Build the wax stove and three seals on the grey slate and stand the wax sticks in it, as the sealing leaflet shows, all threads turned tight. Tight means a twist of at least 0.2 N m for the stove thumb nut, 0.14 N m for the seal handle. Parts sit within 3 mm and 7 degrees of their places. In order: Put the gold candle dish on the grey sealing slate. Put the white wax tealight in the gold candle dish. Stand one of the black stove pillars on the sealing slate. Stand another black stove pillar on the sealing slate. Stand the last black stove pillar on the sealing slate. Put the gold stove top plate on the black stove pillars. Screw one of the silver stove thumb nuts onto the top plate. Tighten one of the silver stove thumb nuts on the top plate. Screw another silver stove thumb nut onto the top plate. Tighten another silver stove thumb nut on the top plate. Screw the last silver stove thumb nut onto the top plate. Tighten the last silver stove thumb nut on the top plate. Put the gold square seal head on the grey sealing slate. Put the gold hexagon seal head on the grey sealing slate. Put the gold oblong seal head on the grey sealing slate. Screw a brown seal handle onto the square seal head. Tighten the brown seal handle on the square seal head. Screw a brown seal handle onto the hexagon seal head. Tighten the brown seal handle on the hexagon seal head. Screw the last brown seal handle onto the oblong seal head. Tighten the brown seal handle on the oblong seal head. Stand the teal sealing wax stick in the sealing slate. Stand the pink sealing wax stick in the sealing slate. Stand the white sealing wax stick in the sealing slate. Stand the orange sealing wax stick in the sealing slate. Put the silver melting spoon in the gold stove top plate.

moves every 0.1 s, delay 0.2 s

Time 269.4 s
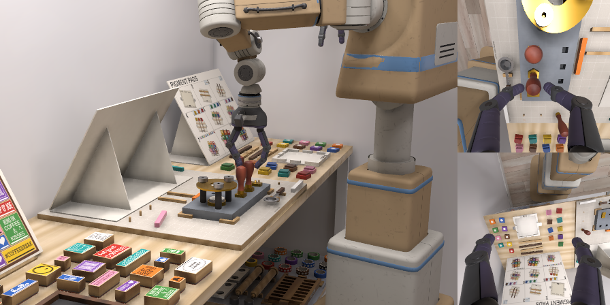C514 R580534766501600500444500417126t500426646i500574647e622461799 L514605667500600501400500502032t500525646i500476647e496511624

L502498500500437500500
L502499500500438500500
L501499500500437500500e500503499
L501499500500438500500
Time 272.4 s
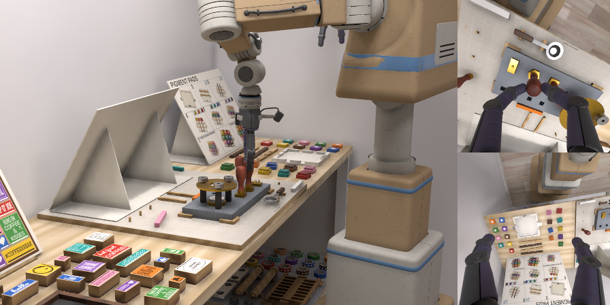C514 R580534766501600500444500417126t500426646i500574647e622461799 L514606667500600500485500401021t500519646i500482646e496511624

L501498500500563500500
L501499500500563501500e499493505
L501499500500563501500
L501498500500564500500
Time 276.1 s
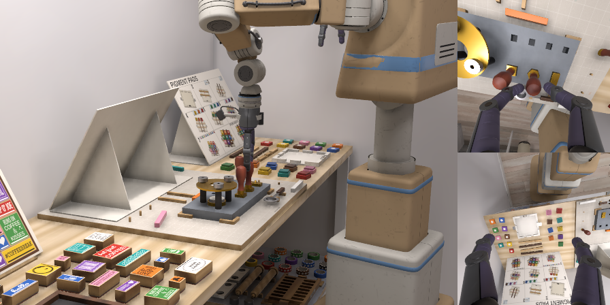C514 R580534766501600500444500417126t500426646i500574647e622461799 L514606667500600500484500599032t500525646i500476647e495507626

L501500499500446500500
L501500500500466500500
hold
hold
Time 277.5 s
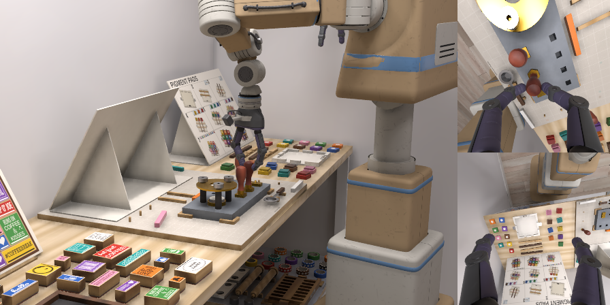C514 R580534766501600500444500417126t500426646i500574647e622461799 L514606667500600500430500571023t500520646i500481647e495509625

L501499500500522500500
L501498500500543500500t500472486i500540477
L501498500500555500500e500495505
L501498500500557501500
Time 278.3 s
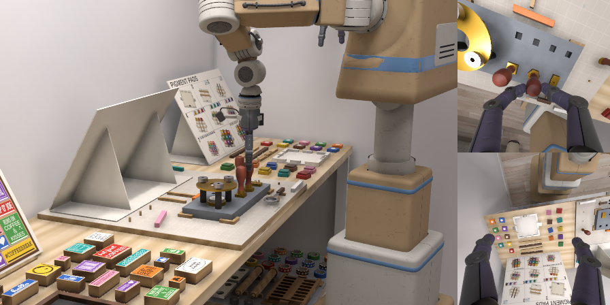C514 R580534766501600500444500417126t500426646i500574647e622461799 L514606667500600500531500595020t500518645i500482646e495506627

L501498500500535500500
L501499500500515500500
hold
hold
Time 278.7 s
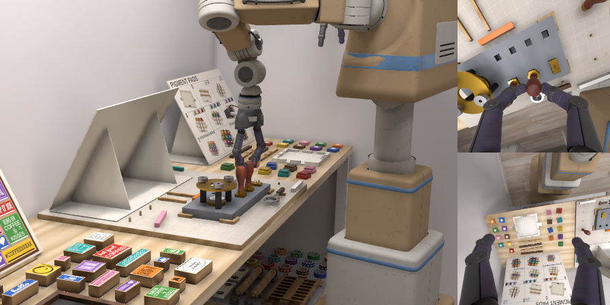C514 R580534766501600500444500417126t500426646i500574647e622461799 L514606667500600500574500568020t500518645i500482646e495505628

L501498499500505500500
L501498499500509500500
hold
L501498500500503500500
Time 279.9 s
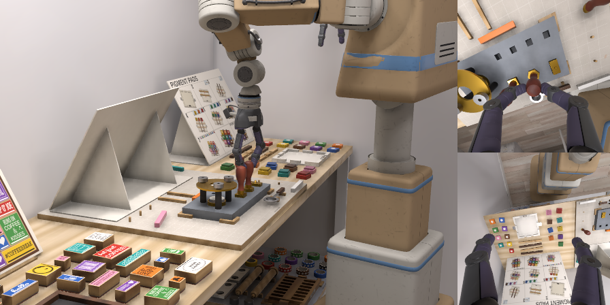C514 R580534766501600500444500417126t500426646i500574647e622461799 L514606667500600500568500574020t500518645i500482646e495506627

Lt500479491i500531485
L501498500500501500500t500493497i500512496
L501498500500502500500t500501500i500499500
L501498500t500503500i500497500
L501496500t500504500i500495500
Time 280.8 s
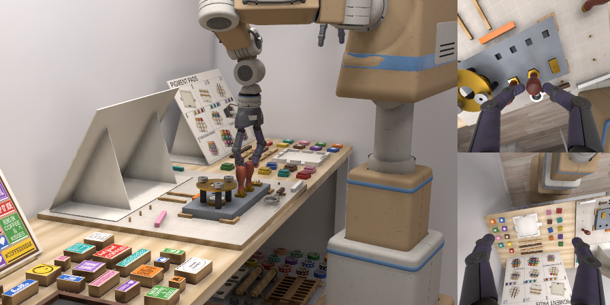C514 R580534766501600500444500417126t500426646i500574647e622461799 L514603667500600500569500573036t500527646i500474647e495504627

L500482507500488500500e500486504
L500489514500477500500e500490514
L498495523500465500500
L498499528500457500500
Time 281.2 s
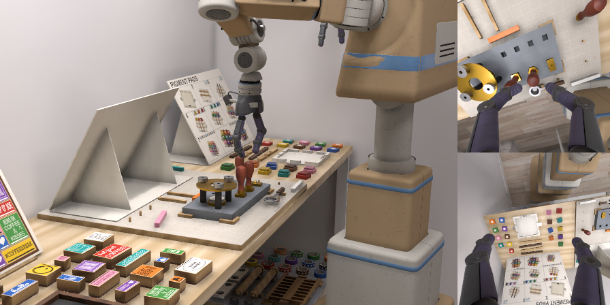C514 R580534765501600500444500417126t500426646i500574647e622461799 L513596669500600500559500581038t500528646i500473647e495498628

L498501531500451500500
L498503531500450500500
L497503531500450500500
L498503531501450500500
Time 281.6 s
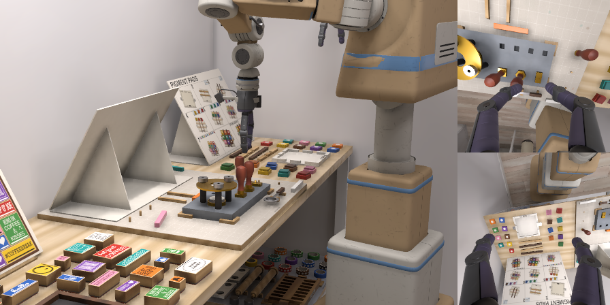C514 R580534766501600500444500417126t500426646i500574647e622461799 L512597682500600500492500600038t500528646i500473647e496501639

L498502531501449500500
L497502530500450501500e507507526
L497503531500450501500
L498502531500451501500
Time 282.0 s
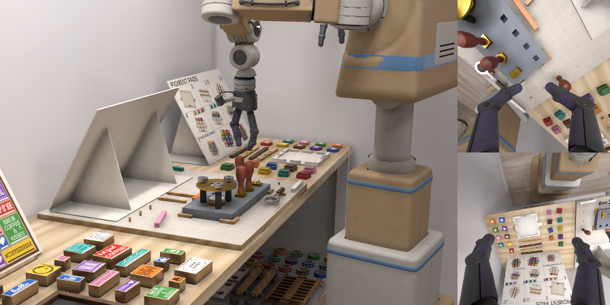C514 R580534766501600500444500417126t500426646i500574647e622461799 L511598694501600500435501576038t500528646i500473647e498505650

L498503529501453500500e509508525
L498505526501457500500e510504524
L498507520501466501500e509506520
L499508514500476501500e508510515
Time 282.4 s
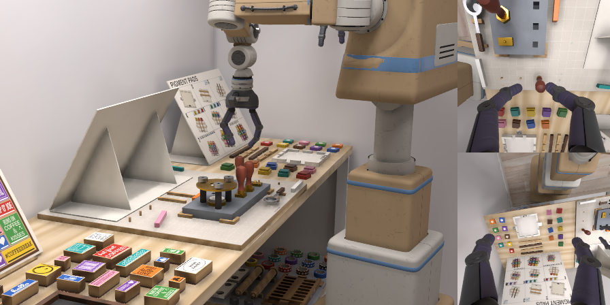C514 R580534766501600500444500417126t500426646i500574647e622461799 L509600708501600500401501510038t500528646i500473647e502507661

L500510507500486501500e506509509
L500512502
L500510499501499500500
L501507499
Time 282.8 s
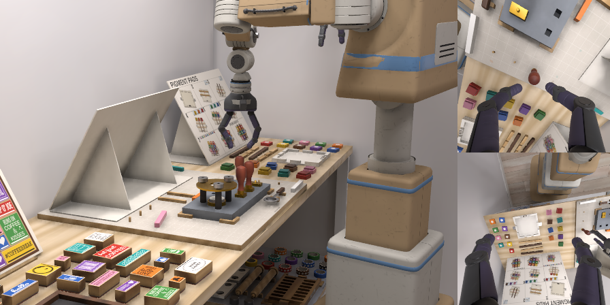C514 R580534766501600500444500417126t500426646i500574647e622461799 L509604712500600499401500487038t500528646i500473647e504511665

hold
hold
hold
hold
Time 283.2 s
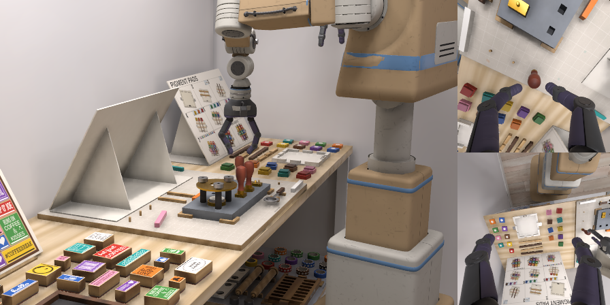C514 R580534766501600500444500417126t500426646i500574647e622461799 L509607712500600500401500487038t500528646i500473647e505512665

hold
L500499498
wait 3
L501504499
L501509499
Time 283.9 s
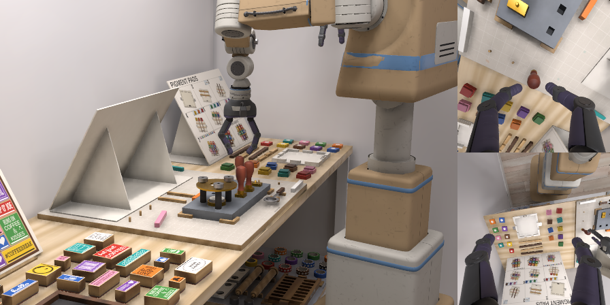C514 R580534766501600500444500417126t500426646i500574647e622461799 L509607712500600500401500487038t500528646i500473647e504512665

L501513499
L501513499
L500510499
L500505500
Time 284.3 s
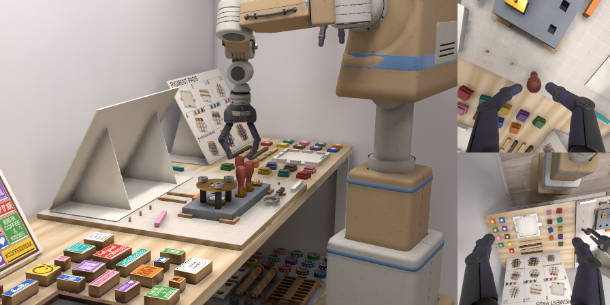C514 R580534766501600500444500417126t500426646i500574647e622461799 L509612712500600500401500487038t500528646i500473647e505516665

L501502499
hold
hold
hold
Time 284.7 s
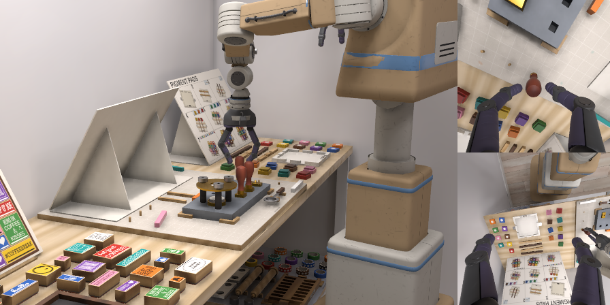C514 R580534766501600500444500417126t500426646i500574647e622461799 L509614712500600500401500487038t500528646i500473647e506517666

Lt500496500i500505500
hold
Lt500496500i500505500
Lt500496500i500505500
Lt500496500i500505500
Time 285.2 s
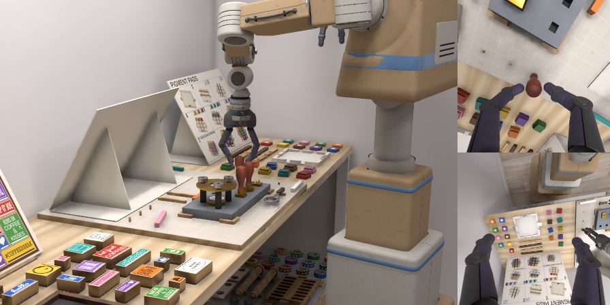C514 R580534766501600500444500417126t500426646i500574647e622461799 L509614712500600500401500487029t500524646i500478647e506517666

Lt500496500i500505500
Lt500499500i500501500
Lt500496498i500508497
Lt500490496i500517493
Lt500485494i500523490
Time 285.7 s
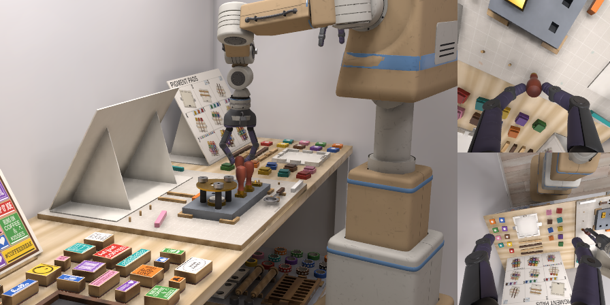C514 R580534766501600500444500417126t500426646i500574647e622461799 L509614712500600500401500487024t500521646i500480647e506517666

L501495499t500486495i500521491
L501488499t500486495
L501481499
L501478498500499500500
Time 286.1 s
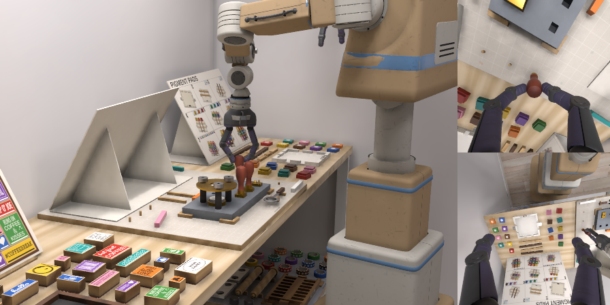C514 R580534766501600500444500417126t500426646i500574647e622461799 L509612712500600500401500487021t500520645i500482646e505516665

L502478495500492500500
L504483489500481500500
L506486482500469500500e492492486
L507489476500460500500e491491482
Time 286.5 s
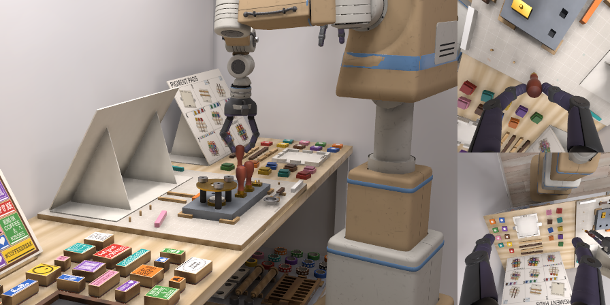C514 R580534766501600500444500417126t500426646i500574647e622461799 L510604709500600501405500469021t500520645i500482646e503512662

L509491473500454500500e492489483
L509492472500450499500e492490482
L509493473500450499500e493491483
L509493472499450499500e494496480
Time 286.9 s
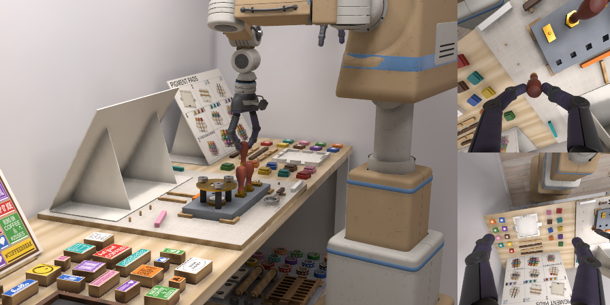C514 R580534766501600500444500417126t500426646i500574647e622461799 L512601700499600501436500423021t500520645i500482646e499507654

Re498499501 L509491473500451499500e495492482
L510492472500450499500e495493480
Re498501501 L510493473500452500500e496497481
L509495475500454500500e496500482
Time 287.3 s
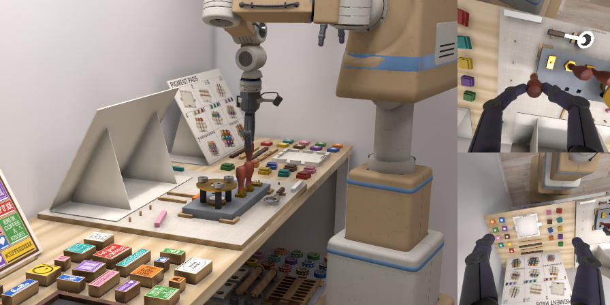C514 R580534766501600500444500417126t500426646i500574647e622461799 L516598687500600501511501401021t500520645i500482646e497504646

Re499502499 L507498479500461499500e498496487
L505501484500471499500e498497492
L504505489499481500500e499501496
L503510494499491500500
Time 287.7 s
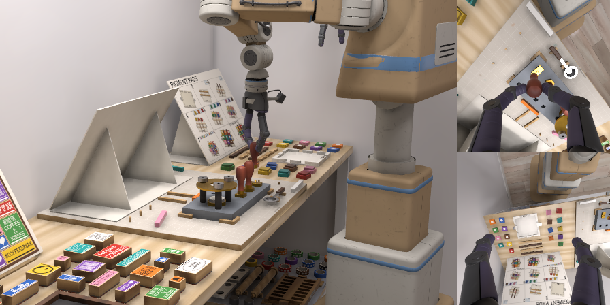C514 R580534766501600500444500417126t500426646i500574647e622461799 L518597680499600501554501416021t500520645i500482646e496503639

L502511498
L501507500
L501505500
hold
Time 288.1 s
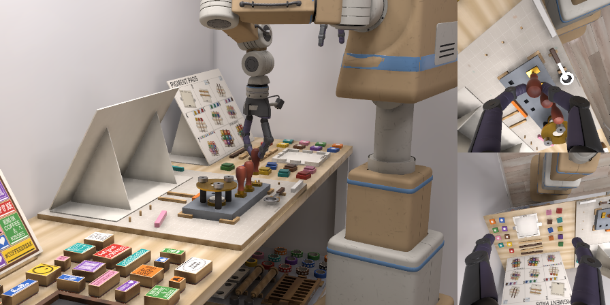C514 R580534766501600500444500417126t500426646i500574647e622461799 L519602679500600500561500420021t500520645i500482646e496506640

hold
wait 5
L501500501
L501501502
L502503502
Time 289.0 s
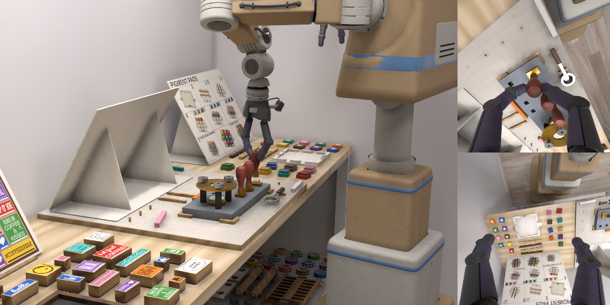C514 R580534766501600500444500417126t500426646i500574647e622461799 L519603679500600500561500420021t500520645i500482646e496507640

L502503501
L501504499
L501504499
L501504499
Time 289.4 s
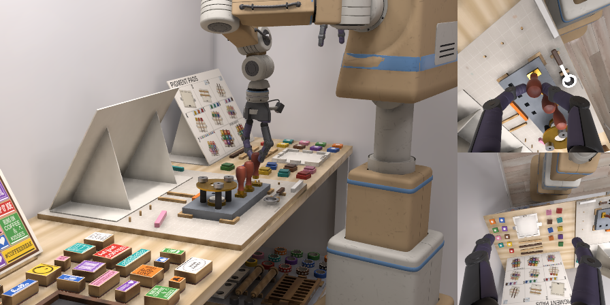C514 R580534766501600500444500417126t500426646i500574647e622461799 L519604680500600500560500420021t500520645i500482646e496508641

L501503500
hold
hold
L501499499501524500500
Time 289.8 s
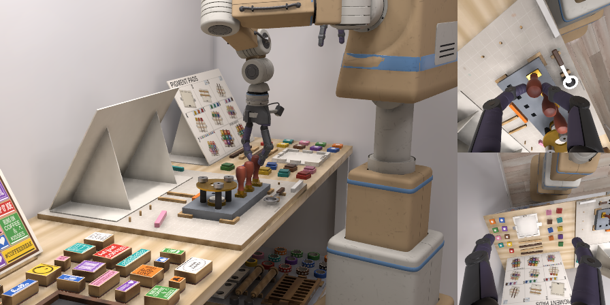C514 R580534766501600500444500417126t500426646i500574647e622461799 L519606680500600500561500420021t500520645i500482646e496509641

L501500499501548500500e500494501
L501500499500560500500i500519492
L502499499500562500500
L501499499500561500500
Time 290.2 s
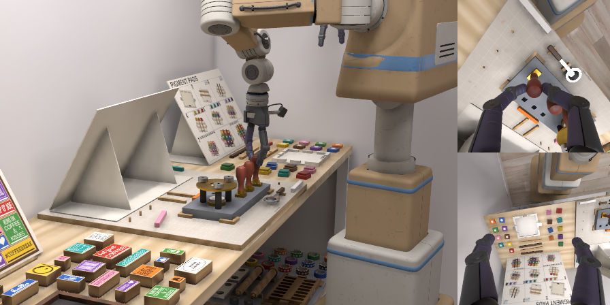C514 R580534766501600500444500417126t500426646i500574647e622461799 L519606680500600501511501401021t500520645i500482646e496507641

L501500499500561500500
L501500499500562500500e500492505
L501499499500562500500
L501499499500562500500
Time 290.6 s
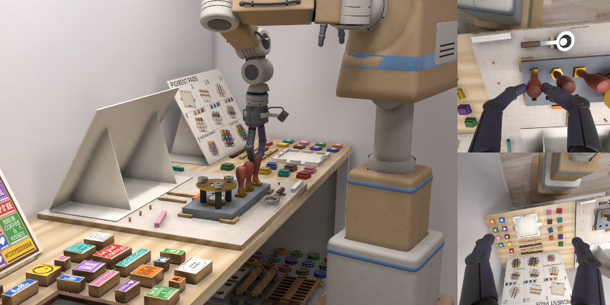C514 R580534766501600500444500417126t500426646i500574647e622461799 L519606680500600501440501420021t500520645i500482646e496505642

L501499499500561500500
L501500499500561500500
Re499500500 L501500500500562500500e500501501
L501499500500561500500
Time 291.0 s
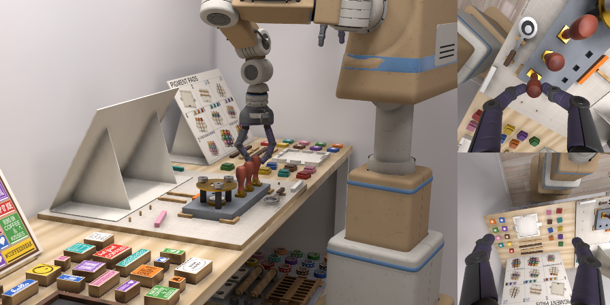C514 R580534766501600500444500417126t500426646i500574647e622462799 L519606679501600500400501495021t500520645i500482646e496503643

L501499499500561500500
L501500499501561500500e499502499
L501500500501561500500
L501499499500561500500
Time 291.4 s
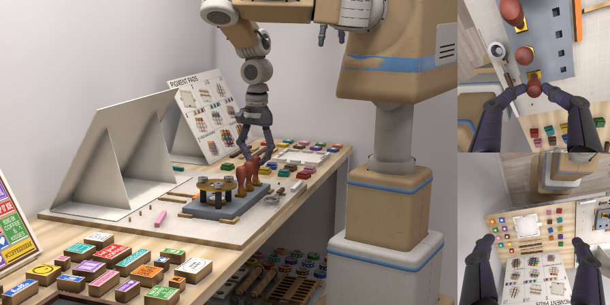C514 R580534766501600500444500417126t500426646i500574647e622461799 L519606679501600500440500580021t500520645i500482646e496503643

L501499500500561501500e500501502
L501500500500561500500
L501500500500562500500
L501499500500561500500e500500502
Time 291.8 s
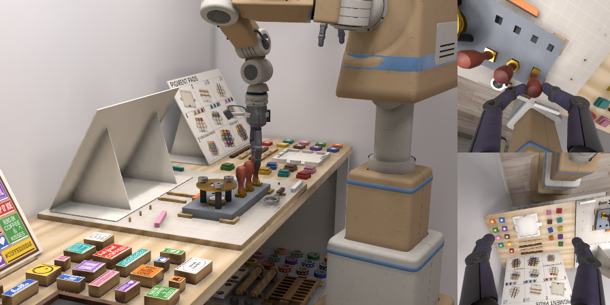C514 R580534766501600500444500417126t500426646i500574647e622461799 L519606680500600500523500597021t500520645i500482646e497503644

L501499499500561500500e499505498
L501500499500562500500
L501500500501562500500
L501499500501562500500
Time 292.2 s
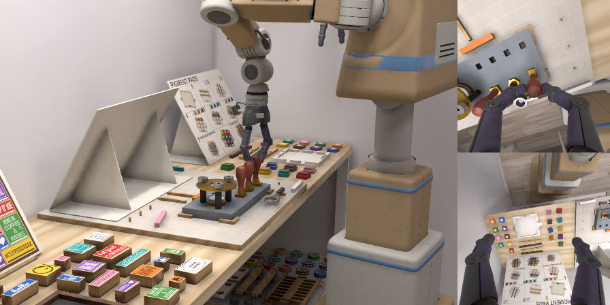C514 R580534766501600500444500417126t500426646i500574647e622461799 L519606680500600499589500546021t500520645i500482646e497504644

L502499500500557500500
L501499500500538500500
L501499500500515500500
hold
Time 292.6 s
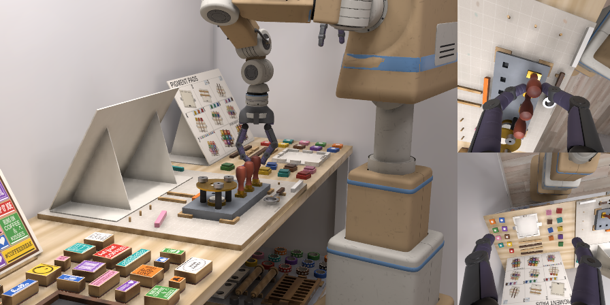C514 R580534766501600500444500417126t500426646i500574647e622461799 L519606680500600500597500476021t500520645i500482646e497502645

hold
Lt500490497i500514495
L501500499500498500500t500497499i500505499
L501500499500496500500t500501500i500499500
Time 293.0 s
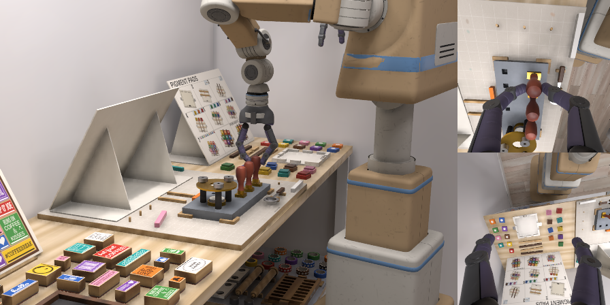C514 R580534766501600500444500417126t500426646i500574647e622461799 L519606680500600500596500471021t500520645i500482646e497502645

L501499499500491500500t500503500i500497500
L501499500500471500500t500503500
L501498500500451500500
L501498499500441500500t500499500e499505497
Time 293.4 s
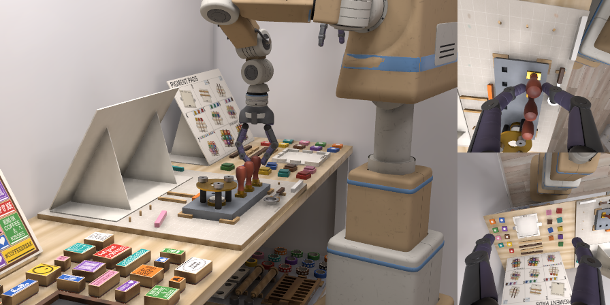C514 R580534766501600500444500417126t500426646i500574647e622461799 L519606680500600500599500490027t500523645i500479646e497503644

L501498499500438500500t500499500i500498500
L501497499500437501500t500500501
L501497499500437501500t500501500
L501498499500437500500t500501500e499504496
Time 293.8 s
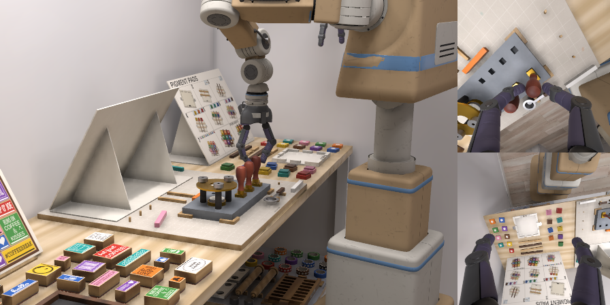C514 R580534766501600500444500417126t500426646i500574647e622461799 L519606680500600500566500576029t500523646i500477646e496505643

L501499500500437500500t500501500i500499500
L501498500500439500500t500501500
L501498499500438500500
L501498499500437500500t500501500
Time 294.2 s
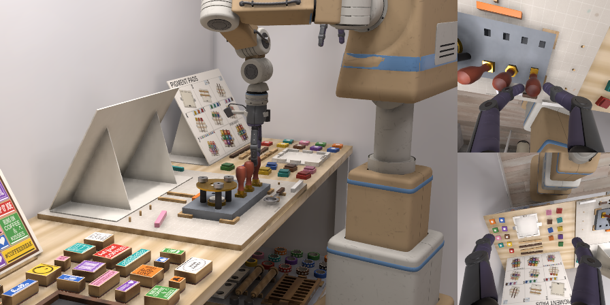C514 R580534766501600500444500417126t500426646i500574647e622461799 L519606680500600500494500600031t500524646i500476646e496507641

L502499499500438500500e501504501
L502499500500439501500
L501498500500439500500
L501498499500439500500
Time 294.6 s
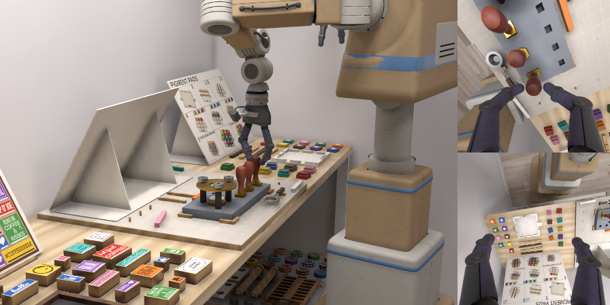C514 R580534766501600500444500417126t500426646i500574647e622461799 L519606680500600500413500549032t500524646i500476646e496509640

L501498499500438500500
L501498500500438500500
L501499500500438500500e500497503
L501499500500439500500e500493505
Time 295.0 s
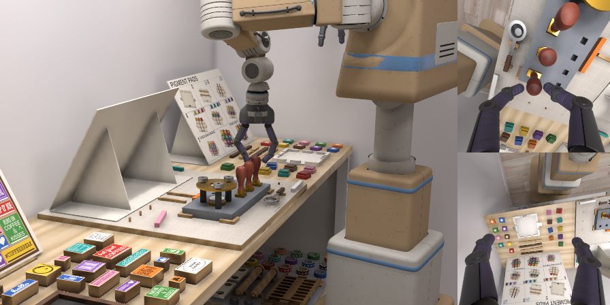C514 R580534766501600500444500417126t500426646i500574647e622461799 L519605680500600500407500464032t500524646i500476646e496512638

L501498500500437500500
L501498499500438500500
L501499499500438500500e500504498
L501499499500437500500e500497502
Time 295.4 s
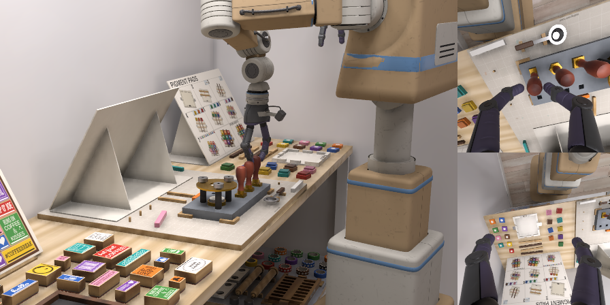C514 R580534766501600500444500417126t500426646i500574647e622461799 L519605680500600500458500409032t500524646i500476646e496512639

L501499500500438500500e500496503
L501499500500438500500
L501499500501441500500
L501499499501462500500
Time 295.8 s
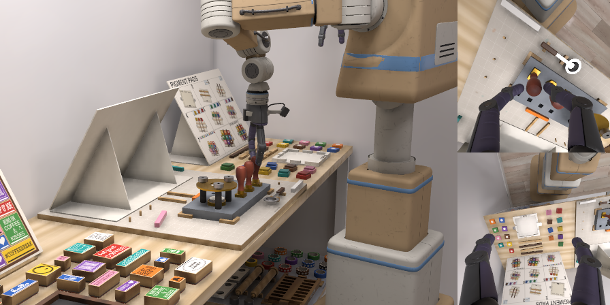C514 R580534766501600500444500417126t500426646i500574647e622461799 L519605680500600500544500410032t500524646i500476646e496511639

L501499499
hold
L501499499500500500500
hold
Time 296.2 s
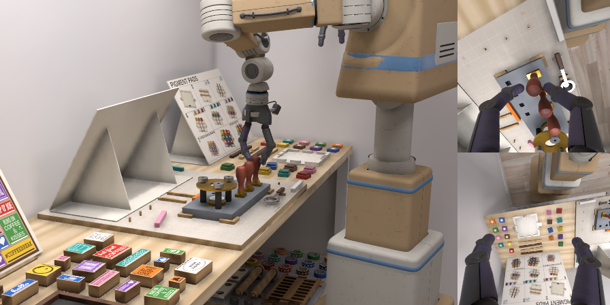C514 R580534766501600500444500417126t500426646i500574647e622461799 L519605680500600500572500430032t500524646i500476646e496513638

Lt500496500i500504500
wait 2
Lt500496500i500504500
Lt500500501i500501500
Lt500495498i500508497
Lt500490496i500516494
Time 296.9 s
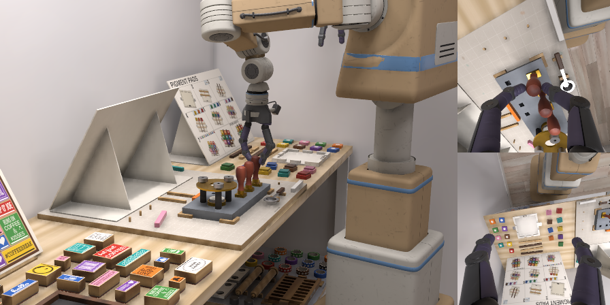C514 R580534766501600500444500417126t500426646i500574647e622461799 L519605679500600500571500430023t500520646i500480646e496513638

Lt500486494i500520492
L501498500500504500500
L501498500500525500500i500519493e500494504
L501498500500547500500
L501498499500559500500
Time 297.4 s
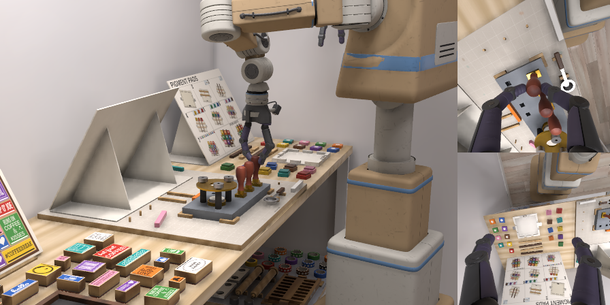C514 R580534766501600500444500417126t500426646i500574647e622461799 L519605680500600500554500416021t500519645i500481646e496512638

L501499499500563500500
L501499499500563501500e500494504
L501498499500562501500
L501498499500562500500
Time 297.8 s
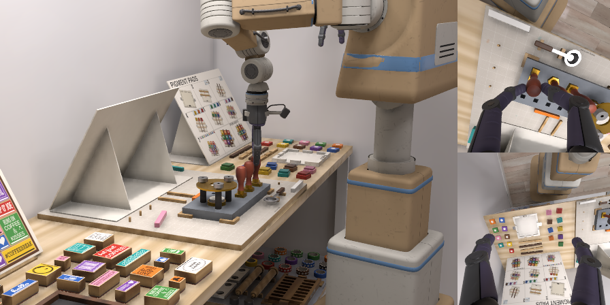C514 R580534766501600500444500417126t500426646i500574647e622461799 L519606679500600500469500405021t500519645i500481646e496510639

L501498500500563500500e500493503
L500499500500562500500
L501499500500563500500
Re498501500 L501498499500563500500e501492505
